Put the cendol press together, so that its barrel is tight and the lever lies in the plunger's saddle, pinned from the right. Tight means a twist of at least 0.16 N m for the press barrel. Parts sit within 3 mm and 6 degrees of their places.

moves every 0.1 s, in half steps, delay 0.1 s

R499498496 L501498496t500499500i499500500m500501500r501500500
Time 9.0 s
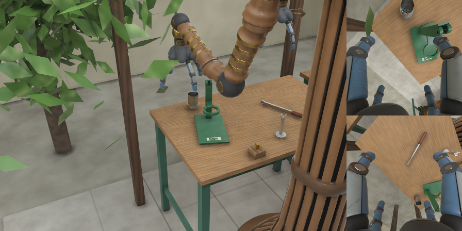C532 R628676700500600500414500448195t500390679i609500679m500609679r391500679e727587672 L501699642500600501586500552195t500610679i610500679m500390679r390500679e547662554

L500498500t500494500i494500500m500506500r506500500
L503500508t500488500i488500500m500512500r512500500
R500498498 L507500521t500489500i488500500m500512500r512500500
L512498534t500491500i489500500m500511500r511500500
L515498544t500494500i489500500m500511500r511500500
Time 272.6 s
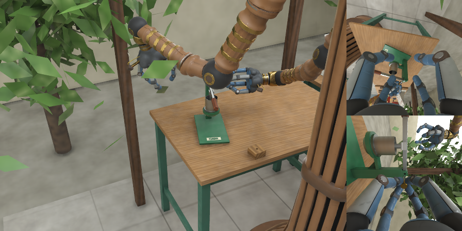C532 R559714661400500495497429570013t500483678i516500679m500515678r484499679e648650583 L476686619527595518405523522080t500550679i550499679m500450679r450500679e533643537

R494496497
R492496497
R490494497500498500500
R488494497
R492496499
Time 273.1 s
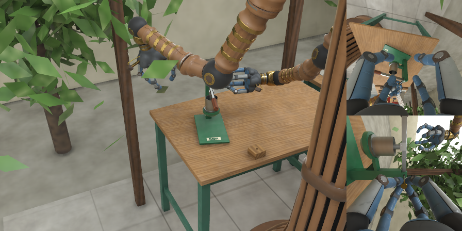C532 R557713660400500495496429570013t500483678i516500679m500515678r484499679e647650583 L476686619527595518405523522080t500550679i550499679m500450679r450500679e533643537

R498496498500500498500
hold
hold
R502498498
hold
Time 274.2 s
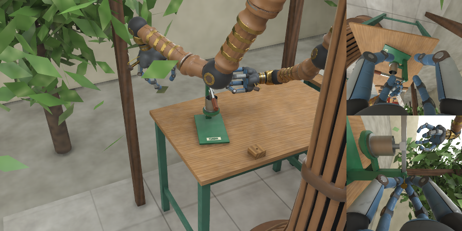C532 R555713660400501494495429570013t500483678i516500679m500515678r484499679e646650583 L476686619527595518405523522080t500550679i550499679m500450679r450500679e533643537

R496498498
R498498498
R498498498
R496496498
R494496497
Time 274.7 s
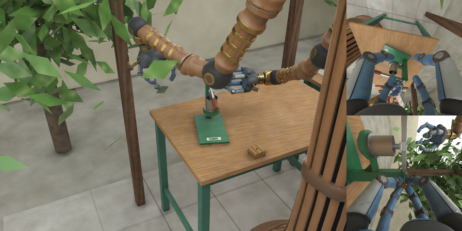C532 R553713660400501494495429570013t500483678i516500679m500515678r484499679e645649584 L476686619527595518405523522080t500550679i550499679m500450679r450500679e533643537

R496498498
R496498498
R496496498
R496496498
R496496498
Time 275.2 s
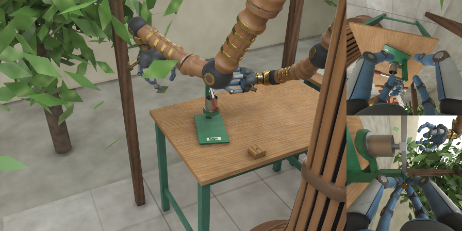C532 R551713660400501495495429570013t500483678i516500679m500515678r484499679e644649584 L476686619527595518405523522080t500550679i550499679m500450679r450500679e533643537

R496496498
R496498498
R496498498
R496498498
R496498498
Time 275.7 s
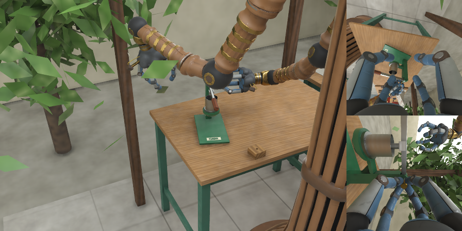C532 R549713660400501495495429570013t500483678i516500679m500515678r484499679e643649584 L476686619527595518405523522080t500550679i550499679m500450679r450500679e533643537

R496498498
R496496498
R496496498
R496498498
R496498498
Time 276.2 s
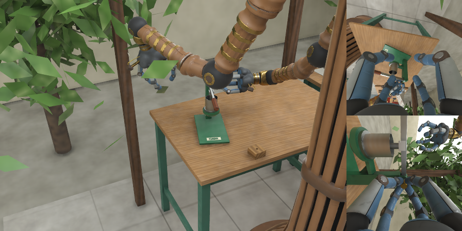C532 R547713660400501495495429570013t500483678i516500679m500515678r484499679e642648585 L476686619527595518405523522080t500550679i550499679m500450679r450500679e533643537

R497496496
R497496496
R496498498
R496498498t500509495m501489494r516500491
R496496498
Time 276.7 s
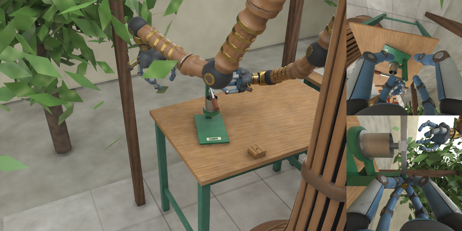C532 R546713660400501495495429570013t500483678i516500679m499515678r484499679e641648585 L476686619527595518405523522080t500550679i550499679m500450679r450500679e533643537

R496496498
R494498497
R494498497
R502496498
hold
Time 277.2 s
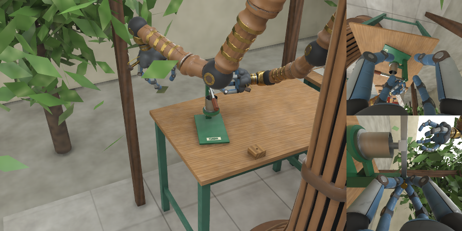C532 R544713660400501495495429570013t500483678i516500679m500515678r485500679e640647586 L476686619527595518405523522080t500550679i550499679m500450679r450500679e533643537

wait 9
R501498496
hold
hold
R498496498
hold
hold
hold
hold
hold
Rt500507496i488500493m500492496r511499494
R500496498t500502499i496500498m500498499r503500498
R502496498t500499500i501500500m500501500r499500500
Rt500499500i501500500m500501500r499500500
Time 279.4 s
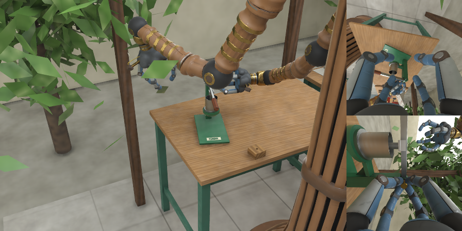C532 R544713660400501495495429570014t500483678i517500679m500516678r484500679e640647586 L476686619527595518405523522080t500550679i550499679m500450679r450500679e533643537

R502498498t500498500i502500500m500502500r498500500
R504498497t500498500i502500500m500503500r498500500
R510496497t500493500i508500500m500508500r491500500
R516498500t500492500i508500499m500508500r489500499
R522498499m500507500r492500499
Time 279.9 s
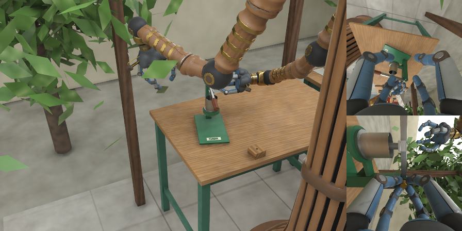C532 R545713660400501494495429570022t500479678i520500679m500520678r480500679e641648585 L476686619527595518405523522080t500550679i550499679m500450679r450500679e533643537

R526498499t500498500i503500500r496500500
R526498499r500500501
R524498499
R516498498
hold
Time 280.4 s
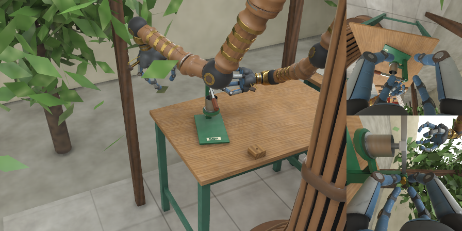C532 R550713660400501494495429570034t500473678i527500679m500526678r473500679e644649584 L476686619527595518405523522080t500550679i550499679m500450679r450500679e533643537

hold
hold
Rt500504501i495500500m500496501r505500500
Rt500504500m500496500
Rt500505500i494500500m500495500r506500500
Rt500505500i494500500m500494500r506500500
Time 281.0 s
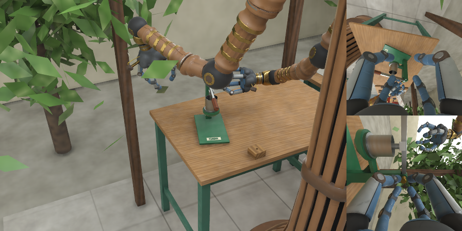C532 R551713660400501494495429570029t500476679i524500679m500524679r476500679e645649584 L476686619527595518405523522080t500550679i550499679m500450679r450500679e533643537

Rt500505500i494500500m500495500r506500500
Rt500505500i494500500m500495500r506500500
Rt500505500i494500500m500494500r506500500
Rt500505500i494500500m500494500r506500500
Rt500505500i494500499m500494499r507500499
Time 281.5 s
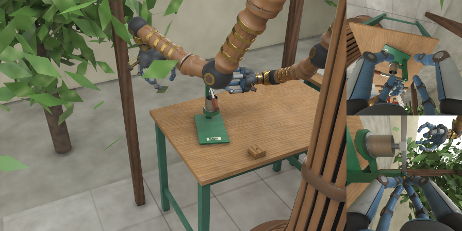C532 R551713660400501494495429570015t500483679i516500680m500517679r484500680e645649584 L476686619527595518405523522080t500550679i550499679m500450679r450500679e533643537

Rt500505500i493500499m500494499r507500499
Rt500505500i493500499m500494500r507500499
Rt500506499
Rt500504499i496500498m500496498r504500498
Rt500507497i490500495m500491495r511500495
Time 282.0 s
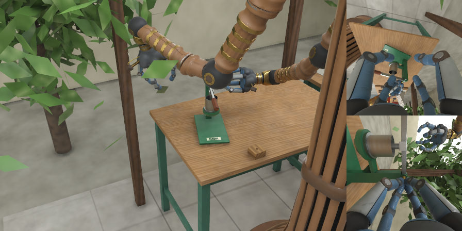C532 R551713660400501494495429570005t500488681i511500681m500512681r489500681e645649584 L476686619527595518405523522080t500550679i550499679m500450679r450500679e533643537

Rt500511494i484500491m500485491r516500491
Rt500514492i480500488m500481489r521500488
Rm500481489
R502498498
R500498498
R498498498
R496498498
hold
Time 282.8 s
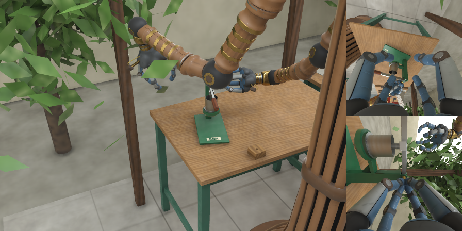C532 R550713660400501494495429570002t500490680i510500680m500511680r491500681e644649584 L476686619527595518405523522080t500550679i550499679m500450679r450500679e533643537

R498498498
R498498498
hold
R501496496
R499498496
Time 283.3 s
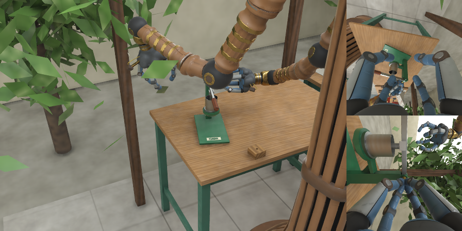C532 R549713660400501495495429570002t500490680i510500680m500511680r491500681e644649585 L476686619527595518405523522080t500550679i550499679m500450679r450500679e533643537

R498498498
R496496498
hold
R494498497
hold
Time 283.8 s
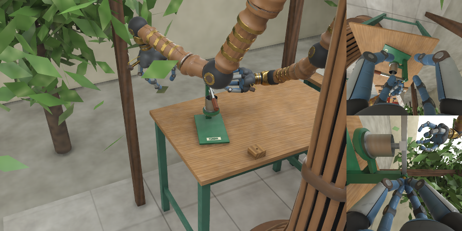C532 R549713660400501495495429570002t500490680i510500680m500511680r491500680e644649585 L476686619527595518405523522080t500550679i550499679m500450679r450500679e533643537

R502498498
R502496496
hold
Rt500511494i484500491m500484491r516500490
Rt500508496i489500494m500489494r512500494
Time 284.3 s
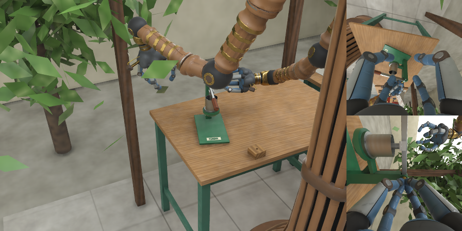C532 R549713660400501495495429570002t500490680i510500680m500511680r491500681e643649585 L476686619527595518405523522080t500550679i550499679m500450679r450500679e533643537

hold
hold
R506498499i487500493m500488493r513500492
R514498498t500510495i486500493m500487493r514500492
R528498500t500510494i485500492m500485492r515500491
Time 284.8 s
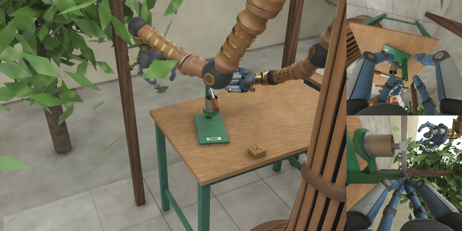C532 R550713660400501494495429570003t500489680i510500680m500512680r490500681e644649585 L476686619527595518405523522080t500550679i550499679m500450679r450500679e533643537

R538496501t500511493i484500490m500484491r517500490
R534496500t500512493i482499489m500482490r518500489
R522498499t500513493i481499489m500481489r519500489
Rt500513493i481499489r520500488
R504498499m500481489
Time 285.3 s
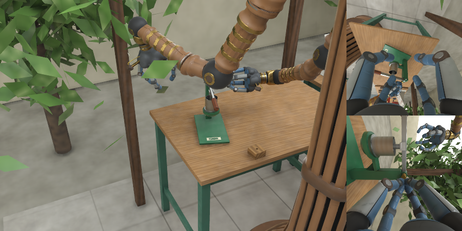C532 R557713660400501494495429570002t500489680i509500680m500511680r491500681e648650583 L476686619527595518405523522080t500550679i550499679m500450679r450500679e533643537

hold
hold
hold
hold
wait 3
R511494495t500509494i485500490m500485491r515500490
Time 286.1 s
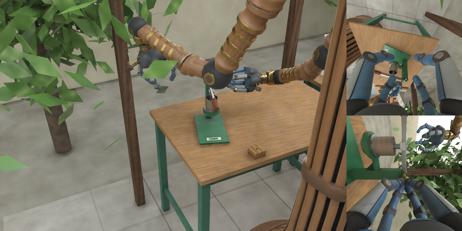C532 R557713660400501494495429570002t500489680i509500680m500511680r491500681e648650583 L476686619527595518405523522080t500550679i550499679m500450679r450500679e533643537

R521490493t500487501i507500498m500506498r493500498
R538486489t500466500i530500500m500528500r470500500
R548482484t500459500i543500500m500542500r457500500
R554480485t500470499i537500500m500536500r463500500
R556478485t500484498i524500499m500523499r476500499e600512489
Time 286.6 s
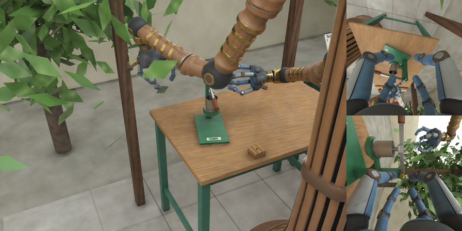C532 R565710658400502494495429570065t500455680i539500680m500539680r461500680e657653578 L476686619527595518405523522080t500550679i550499679m500450679r450500679e533643537

R558476485
R563476482
R563474480
R563478480
R555480483
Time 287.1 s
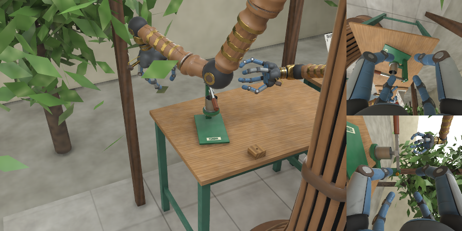C532 R581703654400502494495429570090t500445679i555500679m500554679r445500679e691654576 L476686619527595518405523522080t500550679i550499679m500450679r450500679e533643537

R536484486
R521490491
hold
hold
hold
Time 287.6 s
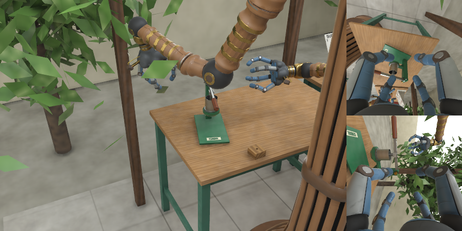C532 R588701652400501495495429570090t500445679i555500679m500554679r445500679e702652574 L476686619527595518405523522080t500550679i550499679m500450679r450500679e533643537

hold
hold
hold
R502500498
hold
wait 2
